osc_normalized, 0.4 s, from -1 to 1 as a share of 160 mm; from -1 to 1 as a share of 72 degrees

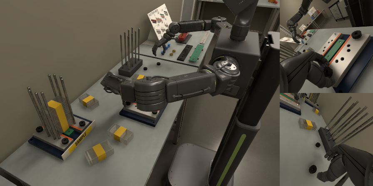R 496 -309 88, 0 0 -100, 78 63 0, 45, tips 13 11 105, 17 69 105, 3 69 105, -11 69 102, -23 71 91. L 467 226 52, 0 1 -100, 25 97 1, 38, tips 13 -14 105, 20 -65 105, 5 -64 105, -9 -34 55, -18 -33 50. Base. Camera 103 882 691, 33 -72 -61, -91 -42 1

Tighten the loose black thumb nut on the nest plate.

[0.000, 0.000, 0.000, 0.000, 0.000, 0.000, -0.13, 0.000, 0.000, 0.000, 0.000, 0.000, 0.000, 0.000, 0.000, 0.000, 0.000, 0.000, 0.000, 0.000, 0.000, 0.000, 0.004, 0.007, -0.004, 0.006, 0.000, 0.546, 0.05, 0.000, 0.000, 0.000, 0.000, 0.000, 0.000, 0.000, 0.000, 0.000, 0.000, 0.000, 0.000, 0.000, 0.000, 0.000, 0.000, 0.000, 0.000]
